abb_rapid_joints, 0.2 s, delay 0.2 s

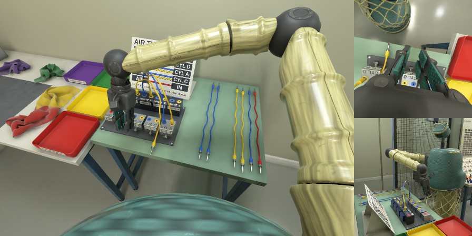R joints 104 11 79 108 116 72 -70, 515 209 967, -25 10 -96, 33 94 1, 24. Torso joints 612. Camera 128 1 1457, 65 1 -76, 2 -100 0
MoveAbsJ [104.4,11.0,79.1,107.9,116.1,72.0,-70.2], vmax, fine, tool0;
g_MoveTo 23.5;
Set_torso [611.6];

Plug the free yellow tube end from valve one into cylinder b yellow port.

MoveAbsJ [98.1,17.3,78.8,110.1,119.7,74.2,-81.6], vmax, fine, tool0;
